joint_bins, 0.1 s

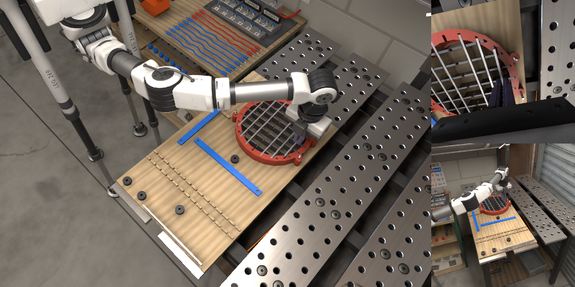R joints -2 103 -93 53 -78 95 -47, 823 322 62, 0 0 -100, 98 21 0, 3. Torso joints 639. Base. Camera 1077 -176 859, -41 32 -85, 60 80 1

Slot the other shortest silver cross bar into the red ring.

127 128 128 126 128 128 127 0 128 128 128 128
